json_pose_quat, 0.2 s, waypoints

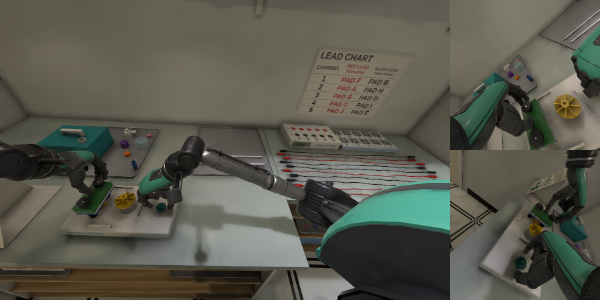R 451 -42 867, 0 0 -100, 51 86 0, 26, tips 15 17 124, 15 73 124, 6 43 73, -10 41 65, -22 39 59. L 557 93 924, 1 0 -100, -87 49 -1, 35, tips 15 -24 124, 23 -75 126, 5 -73 126, -10 -40 66, -21 -39 60. Base. Head -31 33. Camera 131 -43 1309, 65 -43 -63, -50 -86 6
{"right": {"position": [0.451, -0.042, 0.867], "rotation": [0.001, -0.263, -0.965, 0.002], "gripper": 0.026, "thumb": [0.015, 0.017, 0.124], "index": [0.015, 0.073, 0.124], "middle": [0.006, 0.043, 0.073], "ring": [-0.010, 0.041, 0.065], "little": [-0.022, 0.039, 0.059]}, "left": {"position": [0.557, 0.093, 0.924], "rotation": [0.002, -0.503, 0.865, -0.004], "gripper": 0.035, "thumb": [0.015, -0.024, 0.124], "index": [0.023, -0.075, 0.126], "middle": [0.005, -0.073, 0.126], "ring": [-0.010, -0.040, 0.066], "little": [-0.021, -0.039, 0.060]}, "base": [0.000, 0.000, 0.000], "head": [-0.533, 0.578]}

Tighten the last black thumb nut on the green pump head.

{"right": {"position": [0.449, -0.043, 0.859], "rotation": [0.002, -0.263, -0.965, 0.001], "gripper": 0.027, "thumb": [0.015, 0.018, 0.125], "index": [0.015, 0.076, 0.125], "little": [-0.021, 0.039, 0.059]}, "left": {"position": [0.560, 0.071, 0.924], "rotation": [-0.003, -0.497, 0.868, -0.002], "gripper": 0.030, "index": [0.024, -0.069, 0.125], "middle": [0.006, -0.070, 0.125], "little": [-0.021, -0.039, 0.059]}}
